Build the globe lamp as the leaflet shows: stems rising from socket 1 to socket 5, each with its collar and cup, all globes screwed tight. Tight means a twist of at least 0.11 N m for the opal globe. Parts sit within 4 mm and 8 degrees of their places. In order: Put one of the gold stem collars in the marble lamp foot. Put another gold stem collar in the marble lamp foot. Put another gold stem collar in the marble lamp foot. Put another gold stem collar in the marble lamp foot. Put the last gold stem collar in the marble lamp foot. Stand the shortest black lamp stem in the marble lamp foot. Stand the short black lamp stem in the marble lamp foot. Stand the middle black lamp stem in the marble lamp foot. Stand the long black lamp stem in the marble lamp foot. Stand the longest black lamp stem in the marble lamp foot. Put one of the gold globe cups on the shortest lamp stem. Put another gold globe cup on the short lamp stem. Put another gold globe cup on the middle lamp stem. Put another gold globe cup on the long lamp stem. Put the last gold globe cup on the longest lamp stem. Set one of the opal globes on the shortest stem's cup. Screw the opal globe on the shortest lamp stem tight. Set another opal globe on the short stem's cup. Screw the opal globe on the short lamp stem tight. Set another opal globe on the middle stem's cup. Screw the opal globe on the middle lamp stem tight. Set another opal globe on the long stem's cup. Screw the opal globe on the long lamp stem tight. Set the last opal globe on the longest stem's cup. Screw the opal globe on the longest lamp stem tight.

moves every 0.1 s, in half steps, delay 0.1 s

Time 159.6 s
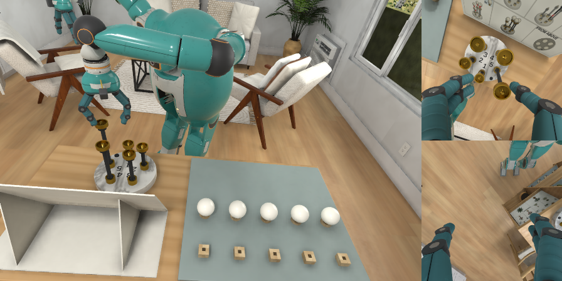C538 R369578501500600499580499440126t500425646i512574647m488574647e375521576 L439603396502600499409501460064t500541645i512460646m488460646e511554407

L599536453500438500500
L599538453500438500500
L599538453500438500500
L596538453500440500500
L596540453500440500500
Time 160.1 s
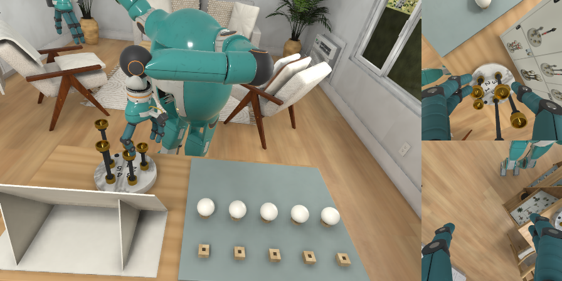C538 R369578501500600499580499440126t500425646i512574647m488574647e375522576 L464612384500600500442500419068t500543645i512458646m488458646e537558406

L599540453500438500500
L598538455500438500500
L595540455500440500500e555498520
L595546455500440500500
L586548457500442500500
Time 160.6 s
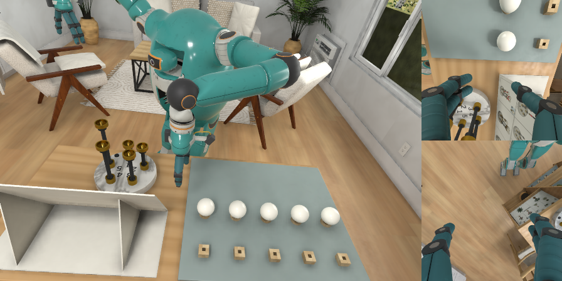C538 R369578501500600499580499440126t500425646i512574647m488574647e375521576 L493624370500600500503500400068t500543645i512458646m488458646e556559411

L573548464500450500500
L552542476499462499500
L530536485499474499500
L513520493
L503506500499498501500
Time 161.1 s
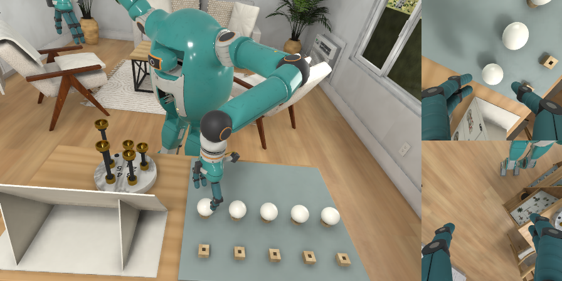C538 R369578501500600499580499440126t500425646i512574647m488574647e375521576 L510635363500600500542500409068t500543645i512458646m488458646e562562413

hold
L500500500500500500500
hold
L499502499
L499516501
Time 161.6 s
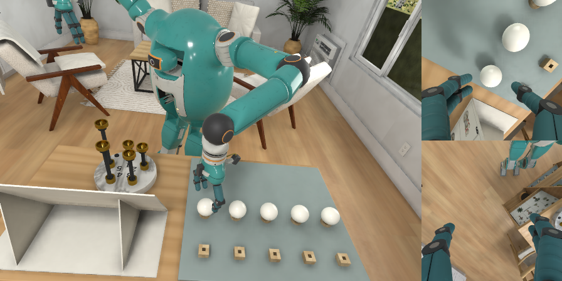C538 R369578501500600499580499440126t500425646i512574647m488574647e375521576 L511637362500600500545500411068t500543645i512458646m488458646e563562414

L499530501
L499538501501500499500
L500538500
L500532500
L500522500
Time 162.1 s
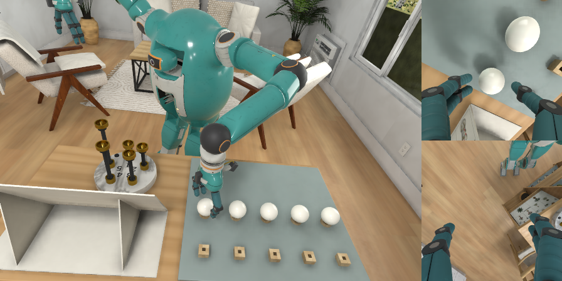C538 R369578501500600499580499440126t500425646i512574647m488574647e375521576 L511644362500600500545500411068t500543645i512458646m488458646e562565413

L500512500
hold
hold
L500500503t500496500i500504500m500504500
Lt500488500i500512500m500512500
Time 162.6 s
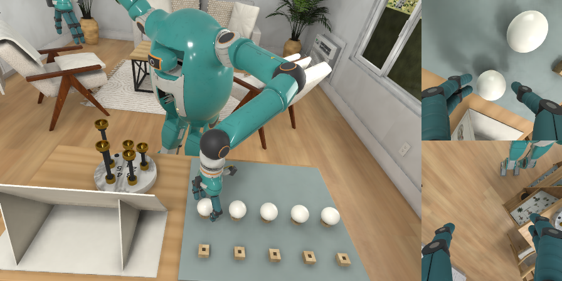C538 R369578501500600499580499440126t500425646i512574647m488574647e375521576 L511647362500600500545500411068t500543645i512458646m488458646e561566412

Lt500488500
Lt500492500i500507500m500507500
Lt500496500i500503500m500503500
Lt500493498i500505499m500506499
Lt500488497i500509498m500509498
L500498500m500509498
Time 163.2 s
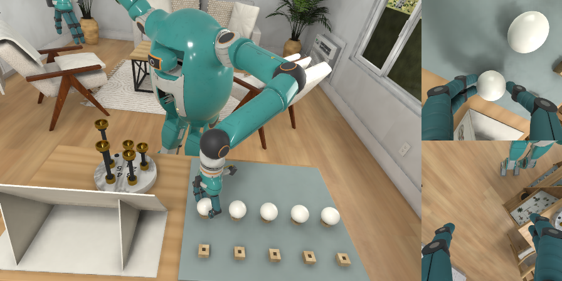C538 R369578501500600499580499440126t500425646i512574647m488574647e375521576 L511647363500600500545500411047t500532645i512468646m488468647e561566412

L500488500t500488497i500510498m500510498
L499476501500502500500t500489498i500509499
L496462504500508500500
L488448508500518500500
L467434523500540500500
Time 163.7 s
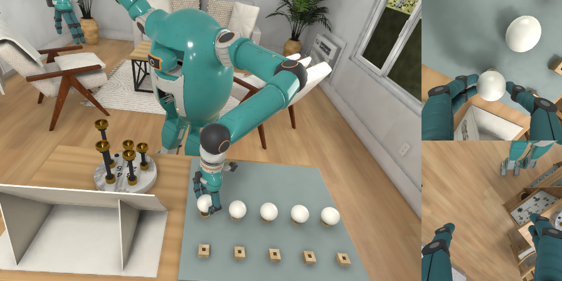C538 R369578501500600499580499440126t500425646i512574647m488574647e375521576 L511643363500600500543500410044t500531645i512470646m488469646e562564413

L445426541500558500500
L428426552500568500500
L419428557500572500500e472478491
L415436561501574499500e461478487
L413442562501574499500
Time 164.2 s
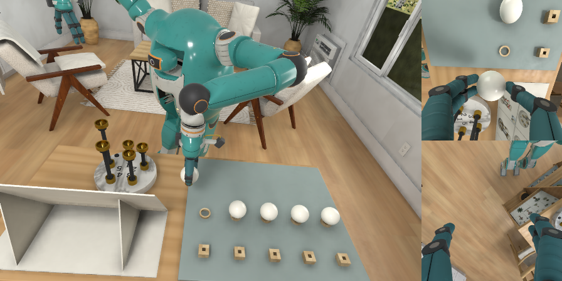C538 R369578501500600499580499440126t500425646i512574647m488574647e375521576 L495623374500600499490499401044t500531645i512470646m488470646e559558412

L409448567500574500500
L406456569500574500500
L405466568500572500500
L402476571501572499500
L402488571501574499500
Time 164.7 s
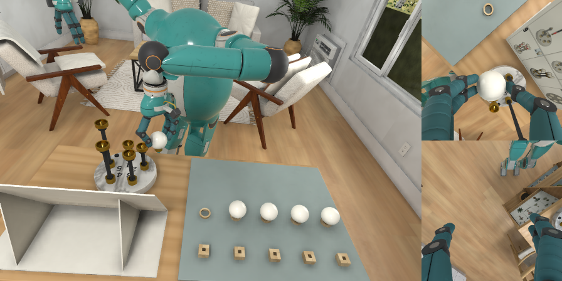C538 R369578501500600499580499440126t500425646i512574647m488574647e375521576 L470610392501600499427500431044t500531645i512470646m488470646e542556407

L405498568501570501500
L415512561501562501500e419506496
L429524550500554500500
L455534531500536500500
L480536514501520501500
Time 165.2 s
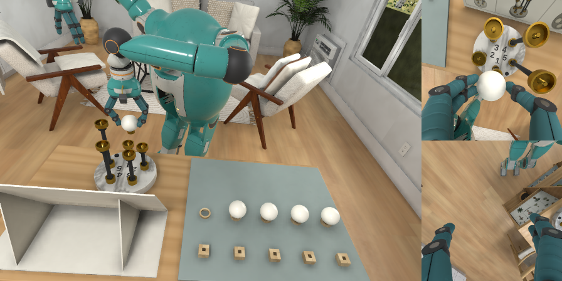C538 R369578501500600499580499440126t500425646i512574647m488574647e375521576 L445611410501600499401501488044t500531645i512470646m488470646e519558405

L496526504
L499508501499502501500
hold
hold
hold
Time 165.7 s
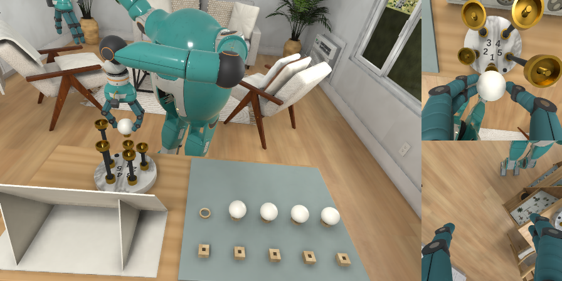C538 R369578501500600499580499440126t500425646i512574647m488574647e375521576 L443616412500600499400500497044t500531645i512470646m488470646e516560405

L501506499
L500510500
L500512500
L500512500
L500510500
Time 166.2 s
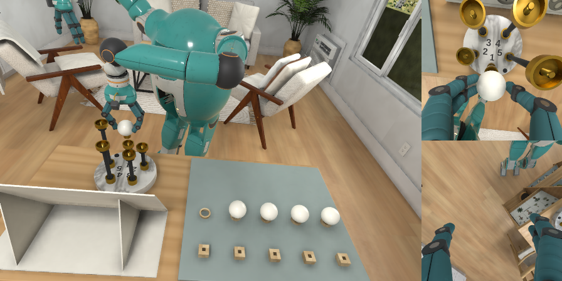C538 R369578501500600499580499440126t500425646i512574647m488574647e375521576 L443618412500600499400500497044t500531645i512470646m488470646e516561405

L499510501
L499510501
L500512500
L500512500
L500512500
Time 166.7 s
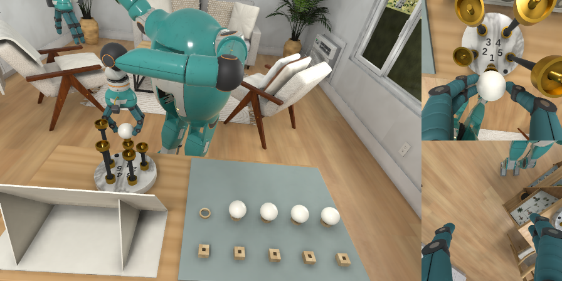C538 R369578501500600499580499440126t500425646i512574647m488574647e375521576 L442621412500600499400500497044t500531645i512470646m488470646e516563405

L500510500
L500510500
L500510500
L500510500
L500506500
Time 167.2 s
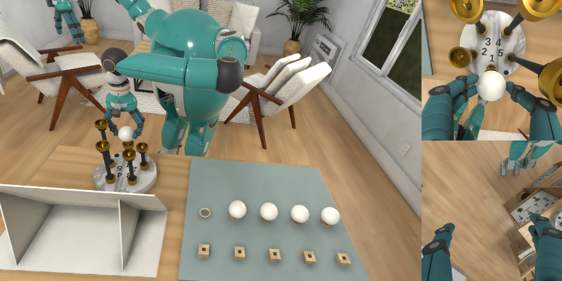C538 R369578501500600499580499440126t500425646i512574647m488574647e375521576 L442624412500600499400500497044t500531645i512470646m488470646e516564405

hold
hold
L500504500500542500500t500486496i500511497m500511498
L500504500501584499500t500480494i500515496m500515497
L500504500501598499500m500516497
L500504500500600500500t500479494i500516496
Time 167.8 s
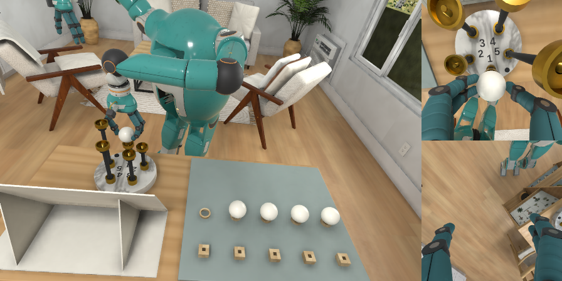C538 R369578501500600499580499440126t500425646i512574647m488574647e375521576 L442625412500600499404501527044t500531645i512470646m488470646e516565405

L501504501500600500500
L503504500501600499500
L501504499501600499500e500498500
L499504499500600500500
L500504500499600499500
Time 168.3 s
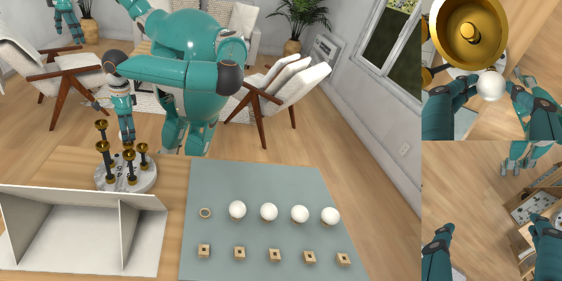C538 R369578501500600499580499440126t500425646i512574647m488574647e375521576 L442625412500600500466500594043t500531645i512471646m488470646e516566405

L500504500499592499500
L501504499500558500500
hold
L500504497500504500500
hold
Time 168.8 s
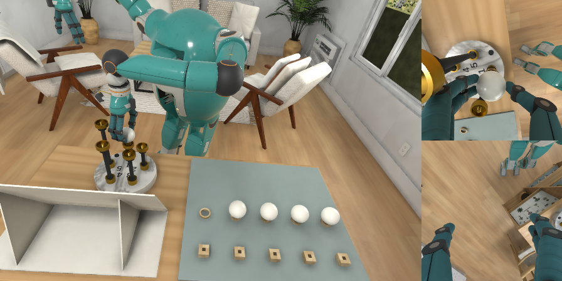C538 R369578501500600499580499440126t500425646i512574647m488574647e375521576 L443625412500600500528500596043t500531645i512471646m488470646e516566405

hold
L500500500
hold
hold
hold
L500502497500498500500t500482495i500514497m500514497
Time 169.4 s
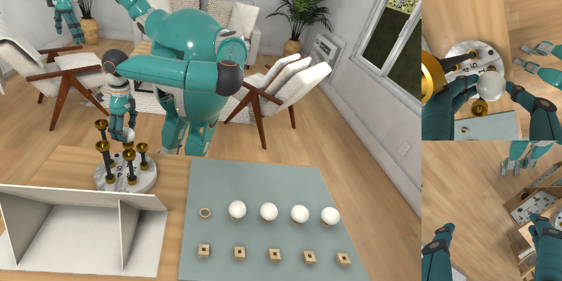C538 R369578501500600499580499440126t500425646i512574647m488574647e375521576 L443625412500600500528500596043t500531645i512471646m488470646e516566405

L500504497500492500500t500493499i500506499m500506499
L500504500500480500500t500501500i500499500m500499500
L500504500499464501500t500502500i500498500m500498500
L500502500499436501500t500503500i500497500m500497500
L500502500500412500500t500503500i500496500m500496500
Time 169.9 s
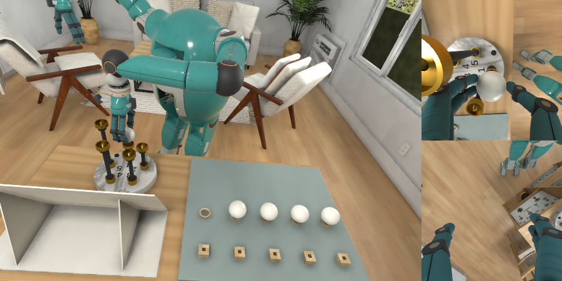C538 R369578501500600499580499440126t500425646i512574647m488574647e375521576 L442625412500600499506501600048t500533645i512469646m488468647e517566405

L500500500500404500500
L500498500500402500500
L500498500500402500500t500501500
L500500500500402500500t500501500i500499500
L500500500500402500500
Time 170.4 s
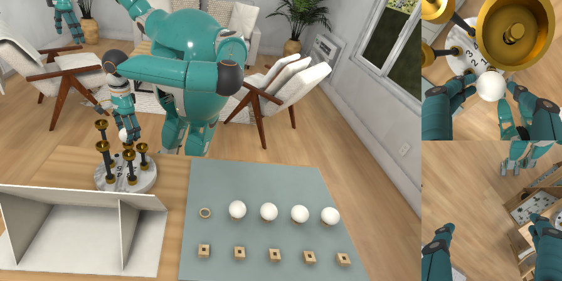C538 R369578501500600499580499440126t500425646i512574647m488574647e375521576 L443625412500600499425501566053t500536645i512466646m488465647e516566405

L500500500500402500500e500490500
L500500500500402500500
L500500500499410501500
L500500500499444501500
hold
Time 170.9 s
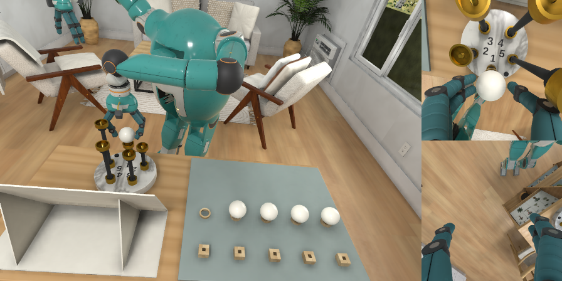C538 R369578501500600499580499440126t500425646i512574647m488574647e375522576 L443625412500600499401500485054t500536645i512465646m488465647e516565405

hold
hold
L500500500501502499500t500495500i500505500m500505500
L500500500501508499500
L500500500500520500500m500505500
L500500500500536500500t500495500i500504500m500505500
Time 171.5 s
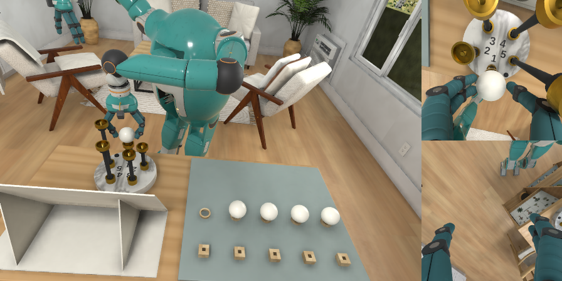C538 R369578501500600499580499440126t500425646i512574647m488574647e375522576 L443625412501600500401501484049t500533645i512468646m488468647e516565405

L500500500500564500500i500503500m500503500
L500500500500586500500t500488497i500509498m500509498
L500500500500596500500t500481494i500515496m500514496
L500500500500598500500t500479494i500516496m500516496
L500500500500598500500t500479494i500517496m500517496
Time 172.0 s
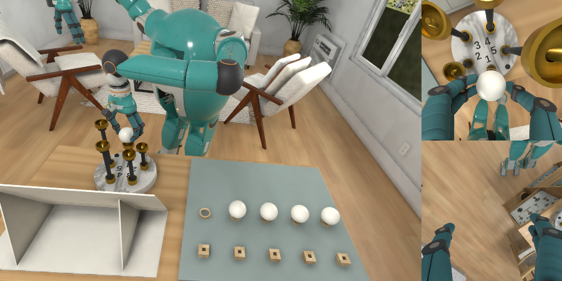C538 R369578501500600499580499440126t500425646i512574647m488574647e375522576 L443625412500600499407501538045t500531645i512469646m488470647e516566405

L500500500500598500500
L500500500500598500500
L499500499499598499500
L499500499499598499500e497494500
L499500499501590499500
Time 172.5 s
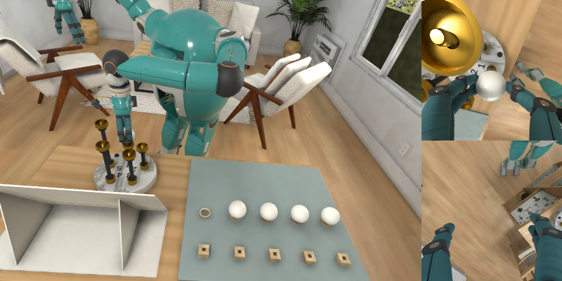C538 R369578501500600499580499440126t500425646i512574647m488574647e375522576 L443625412500600499485501599043t500530645i512470646m488470646e516567405

L500500500500556500500
L500500500500520500500
hold
hold
L500500500499496501500t500484496i500512497m500512497
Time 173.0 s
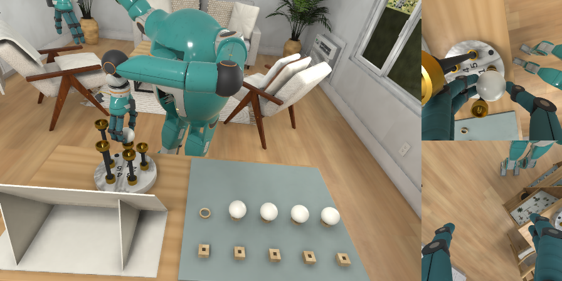C538 R369578501500600499580499440126t500425646i512574647m488574647e375522576 L443625412500600500528500596043t500530645i512470646m488470646e516567404

L500500500499492501500t500495499i500504499m500504499
L501498499500480500500t500501500i500499500m500499500
L501498499500464500500t500502500i500498500m500498500
L499498499500436500500t500503500i500497500m500497500
L500500500500414500500t500503500i500496500m500496500
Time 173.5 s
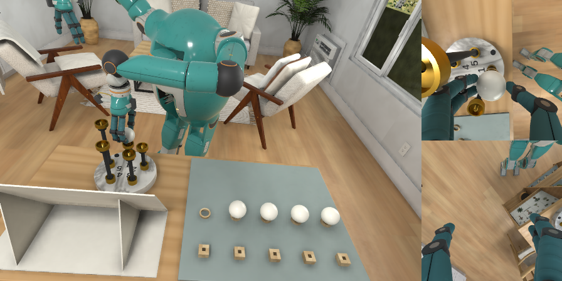C538 R369578501500600499580499440126t500425646i512574647m488574647e375522576 L443625412500600500513500599047t500533645i512468646m488469647e517566404

L500500500500404500500t500503500i500497500m500497500
L500500500500402500500
L500500500500402500500
L500500500500402500500m500499500
L500498500500402500500
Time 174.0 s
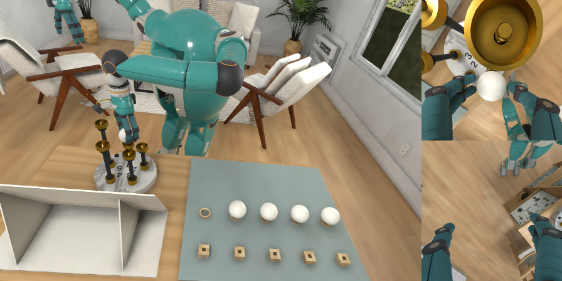C538 R369578501500600499580499440126t500425646i512574647m488574647e375522576 L443625412500600500431500572054t500536645i512465646m488465647e516566405

L500498500500402500500
L501500501500402500500e500490503
L500500500499408501500
L500498500499444501500
L500502500500482500500
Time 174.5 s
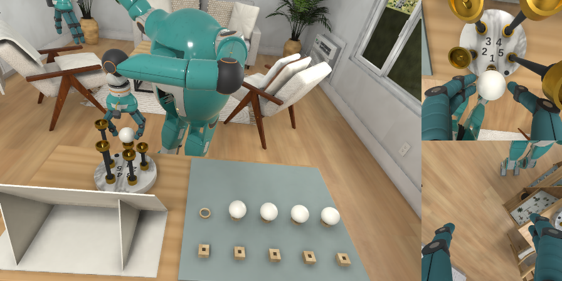C538 R369578501500600499580499440126t500425646i512574647m488574647e375521576 L443625412500600500400500497054t500536645i512465646m488465646e517564405

L500500500
L500498500500500500500
Lt500496500i500504500m500504500
L500500500500502500500t500495500m500505500
L500500500500508500500i500505500
L500500500500522500500t500495500i500504500m500505500
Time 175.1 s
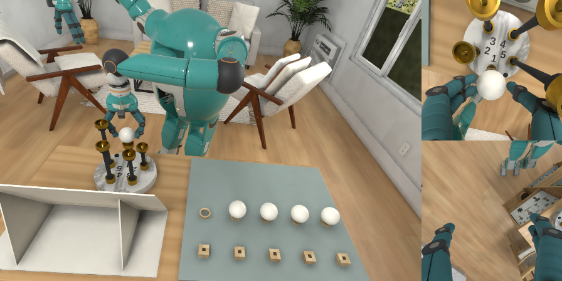C538 R369578501500600499580499440126t500425646i512574647m488574647e375521576 L443624412500600499402500481052t500535645i512466646m488466647e517565405

L500500500500536500500t500497500i500502500m500502500
L500502500501562499500t500489498i500507499m500508499
L500502500500586497500t500481495i500513497m500514497
L500502500500596500500t500479493i500516496m500516496
L500502500500598500500t500478493i500517496m500518495
